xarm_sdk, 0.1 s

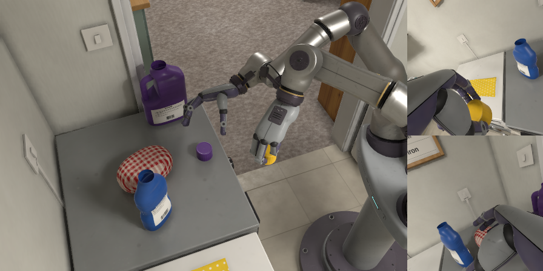R 690 -57 1092, 34 79 -50, 93 -35 8, 102, tips 16 -8 137, 28 110 138, 6 110 138, -17 111 134. L 541 111 1171, -1 0 -100, -63 -78 0, 40, tips 18 -21 137, 25 -76 138, 6 -78 138, -11 -27 70. Camera 703 725 2013, -1 -63 -78, -100 7 -5
right.set_servo_cartesian([690.0, -57.2, 1092.0, 171.1, -59.5, 76.9])
right.set_gripper_position(818)
right.move_thumb(16.4, -7.8, 136.9)
right.move_index(27.9, 110.3, 137.9)
right.move_middle(5.5, 110.4, 138.0)
right.move_ring(-17.2, 111.0, 133.9)
left.set_servo_cartesian([540.9, 111.1, 1171.1, 179.8, 0.4, -38.8])
left.set_gripper_position(321)
left.move_thumb(17.5, -20.5, 136.9)
left.move_index(24.7, -75.9, 138.1)
left.move_middle(5.5, -77.9, 137.7)
left.move_ring(-11.0, -27.4, 70.0)

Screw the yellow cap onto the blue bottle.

right.set_servo_cartesian([725.3, -35.3, 1073.0, 169.9, -68.0, 74.1])
right.set_gripper_position(820)
right.move_thumb(16.5, -7.9, 137.3)
right.move_index(27.8, 111.1, 138.4)
right.move_middle(5.5, 110.6, 137.6)
right.move_ring(-17.3, 110.8, 133.9)
left.set_servo_cartesian([522.1, 129.4, 1198.2, 180.1, 0.4, -33.1])
left.set_gripper_position(203)
left.move_thumb(20.6, -64.5, 121.8)
left.move_index(22.7, -54.1, 131.2)
left.move_middle(5.5, -55.3, 128.6)
left.move_ring(-10.9, -27.4, 69.8)
